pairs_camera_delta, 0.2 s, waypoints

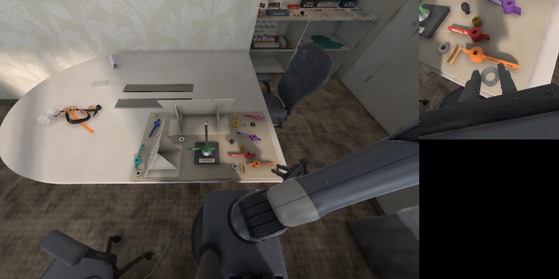R 350 154 731, -45 -15 88, 80 -50 33, 32. Base. Head 0 56. Camera 779, 0 -56 -83

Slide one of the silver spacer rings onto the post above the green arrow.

position x=-6 y=-28 z=-36 rotation rx=+0.3 ry=-0.4 rz=+0.1 grip=-32 | base forward=+0 left=-1 turn_left=+0.0 | head pan=+0.2 tilt=+0.0
